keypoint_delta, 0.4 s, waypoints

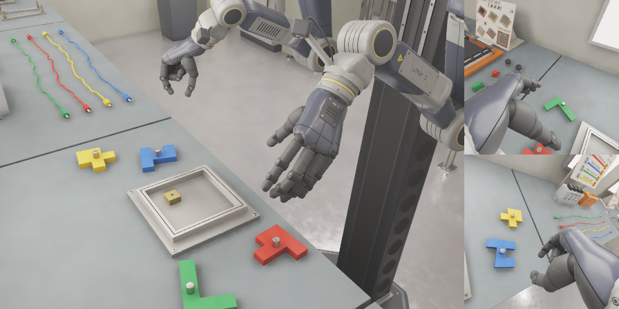R -126 474 983, -3 100 -3, -97 -2 22, 16, tips 16 24 124, 16 67 125, 6 44 73, -10 40 66, -21 39 59. L 67 398 570, -58 81 9, 9 -5 99, 96, tips 15 12 123, 21 -106 124, 4 -106 125, -13 -107 122, -28 -104 102. Base. Camera 644, 1 56 83, 100 -1 0

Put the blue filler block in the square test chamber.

R461543437521496553513496558t499498501i499504501m500500501r500500501l500500501 L499500500501500501501500501 B500500500
